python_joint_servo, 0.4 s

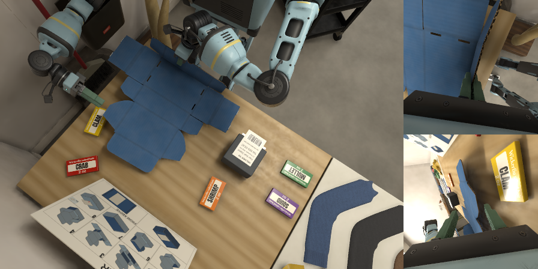R joints 62 27 -31 55 100 -85 4, 578 -194 910, 0 87 -49, 0 -49 -87, 61. L joints 85 15 -99 126 51 -82 24, 281 -34 892, 17 -24 -96, -99 -4 -16, 3. Torso joints 480. Base. Camera 742 265 1766, -27 -10 -96, -48 88 4
right.servo_j([1.085, 0.475, -0.539, 0.961, 1.749, -1.480, 0.074])
right.gripper.move(0.061)
left.servo_j([1.481, 0.261, -1.722, 2.202, 0.886, -1.435, 0.424])
left.gripper.move(0.003)
torso.move(0.480)
base.move(0.000, 0.000, 0.000)

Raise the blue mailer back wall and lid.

right.servo_j([1.070, 0.421, -0.549, 0.941, 1.728, -1.435, 0.062])
left.servo_j([1.480, 0.264, -1.722, 2.203, 0.884, -1.431, 0.424])
left.gripper.move(0.000)
